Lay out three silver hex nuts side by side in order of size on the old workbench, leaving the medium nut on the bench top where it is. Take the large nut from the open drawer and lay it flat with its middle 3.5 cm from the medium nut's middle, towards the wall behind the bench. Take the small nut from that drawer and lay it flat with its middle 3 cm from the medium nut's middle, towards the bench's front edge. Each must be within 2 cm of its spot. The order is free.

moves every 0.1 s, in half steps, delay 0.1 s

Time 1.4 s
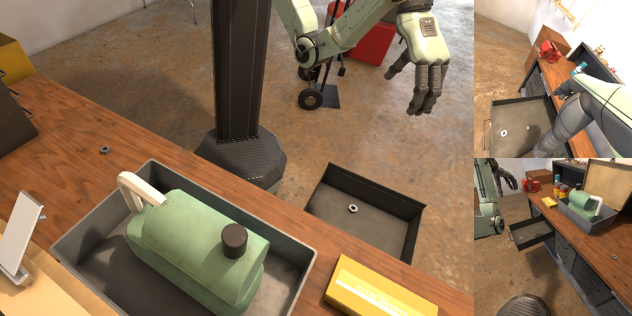C549 R603601388500600500521500402115t519487648i527625649m505626650r484626645e563613457

hold
Rm500498500
Ri497500500m500477498r500488501
Ri495500500m501448482r500451492
Ri494500499m502437455r502431465
Ri495500499m502457451r503444438
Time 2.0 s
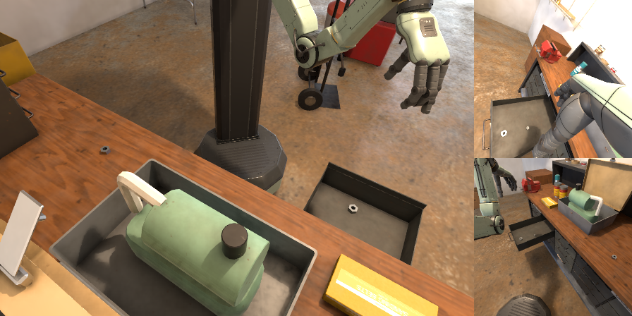C549 R603601388500600500521500402097t519487648i523624649m506582638r483588642e563613457

Rm502483467r504476447
hold
Rm500498492
Ri500501500m500500494
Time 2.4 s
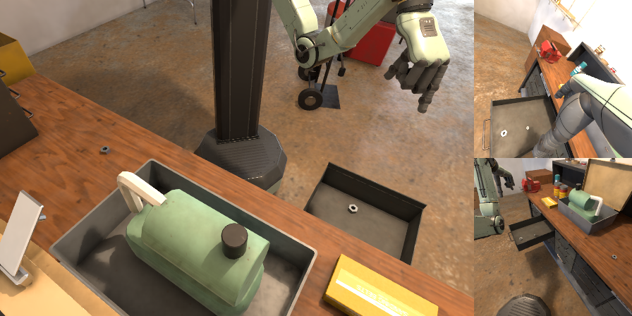C549 R603601388500600500521500402080t520487647i520620650m508553595r487549581e563613457

R499510497t500503501i500498500
R496524492t500507501i500494500m500500499
R491546482500498500500t500510501i500492500
R488568474500496500500t500510500i500491500
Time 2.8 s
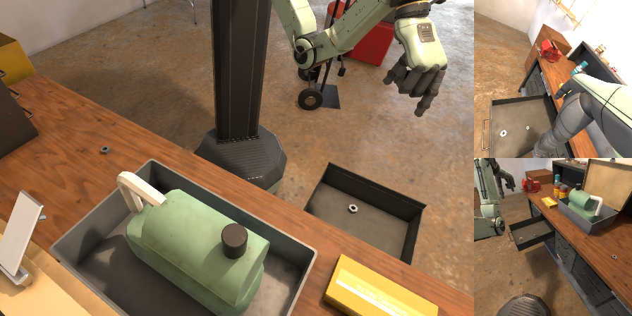C549 R602604386500600500521500402072t520493649i520615650m508553589r487549580e562614458

R485584469500494500500t500510500i500491500
R484594467500492500500t500510500i500490498
R484600467499490497500t500510500i500490492
R483602464499490497500t500510495i501490486
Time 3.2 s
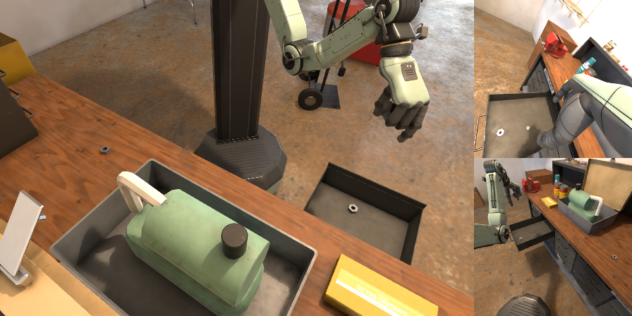C549 R600621380499600501525501403055t520504649i520603650m508552589r487549580e554622461

R483602464498490499500t500510488i502491484
R486602463498490499500t501509484i501495491
R486602463498490499500t502507486i501496495
R484600460498490499500t502505491i501497498
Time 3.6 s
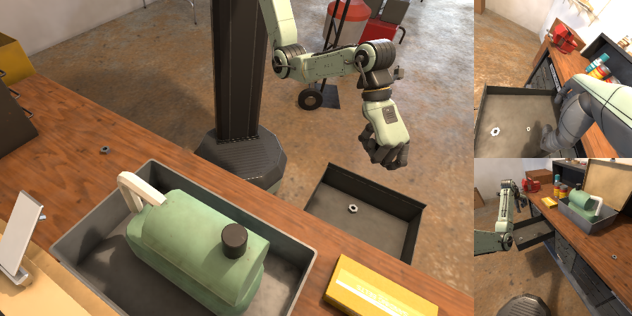C549 R596647371500600501534501406032t521520635i522590632m508552589r487549580e547628465

R486600461498490499500t500504497i500501500
R484600462498490499500t500507498i501495498m500500498r500500498
R484602462496490499500t500499500i500499500m500500501r500500499
R487602464497490497500t500499500i500499499m500500501
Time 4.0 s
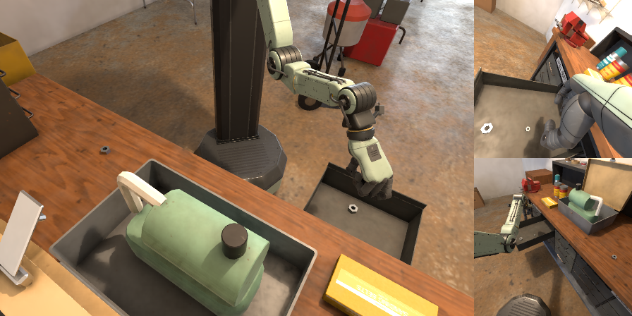C549 R592669362499600502542502409024t522526629i523586630m508552589r487549579e543629465

R490600469499492497500t500499500m500500501
R490594473498494499500
R493588478i500500501
R495578485
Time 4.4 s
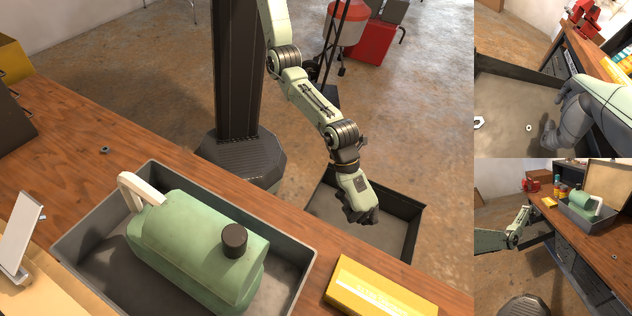C549 R590689357500600502547502412025t522525629i522587630m508552590r487549579e541626460

R494564492
R498544495
R501526498
hold
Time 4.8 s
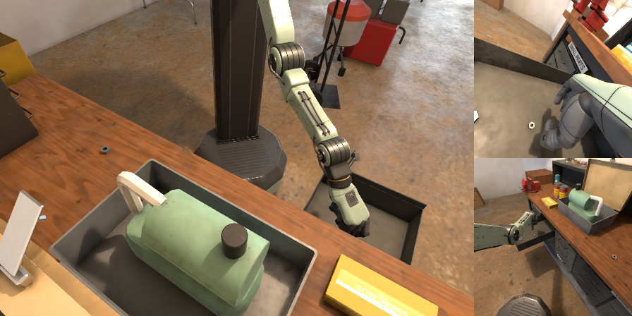C549 R589704354500600501547501412025t522525629i522587631m508552590r487549579e542621455

R500502500
hold
hold
R500502500
R500514500e499516502
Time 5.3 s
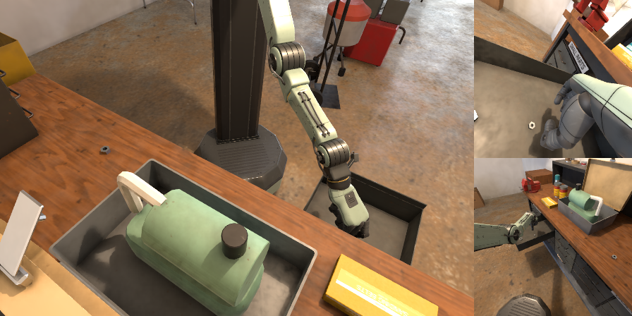C549 R589705354500600501547501412025t522525629i522587631m508552590r487549579e542621455

R500528500e499532502
R500542500e500540500
R501550498e501538496
R500552500e501540496
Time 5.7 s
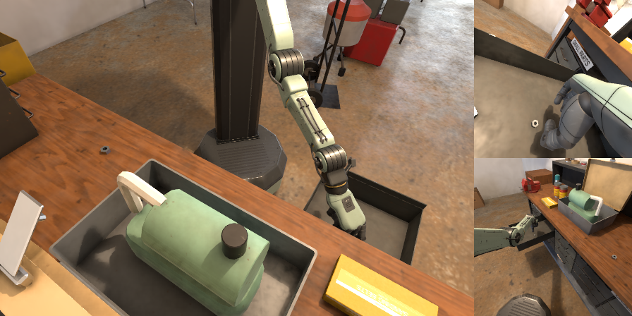C549 R589713354500600501547501412025t522525629i522587631m508552590r487549579e542627455

R500544500e500540500
R500540500e500540500
R500538500e499542502
R500540500e499542502
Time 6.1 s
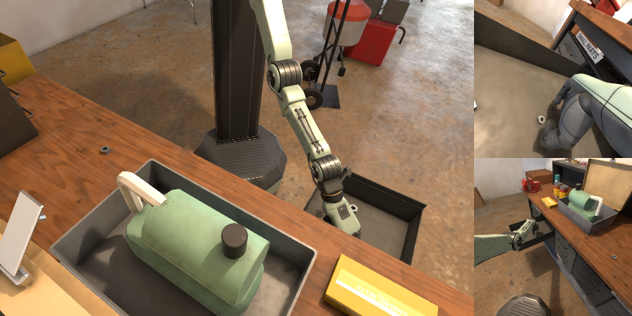C549 R589723354500600501547501412025t522525629i522587631m508552590r487549579e542635454

R500538500e499542502
R500526500e497546508
R500510500e498530506
R500502500
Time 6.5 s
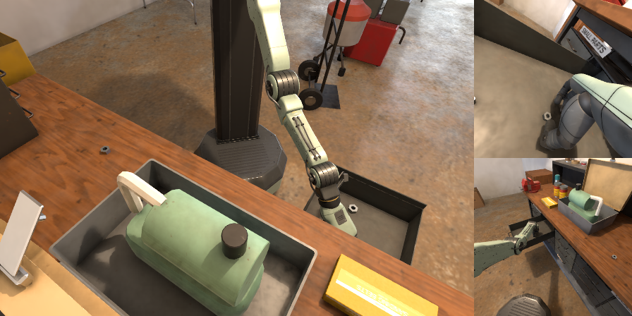C549 R589730354500600501547501412025t522525629i522587631m508552590r487549579e542645455

hold
hold
hold
R500502500t500503500i500496500
R499506502t500505500i500495500
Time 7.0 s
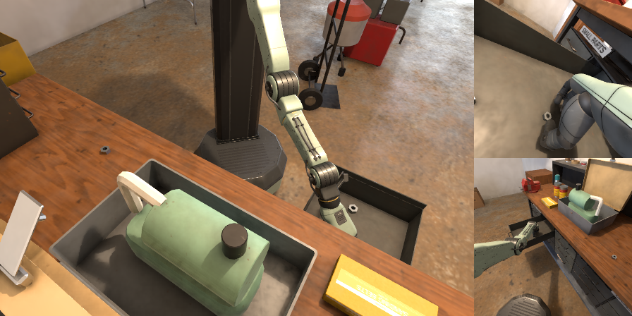C549 R589730354500600501547501412025t522525629i522586631m508552590r487549579e542646455

R499510504
R499512504t501500500i500498499
R499512502t501506498i502492497m500500497r500500498
R499510502t500499500i500499500m500500499r500500501
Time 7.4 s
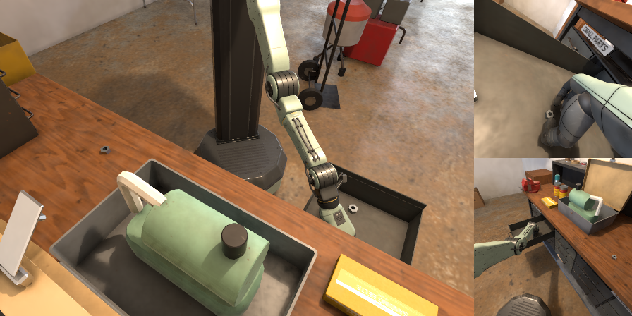C549 R589732355500600501547501412018t522529628i523581630m508552590r487549579e542646455

R499510502t500501500i500499500r500500501
R500510500i499504501m500500502
R501510498
R500510500
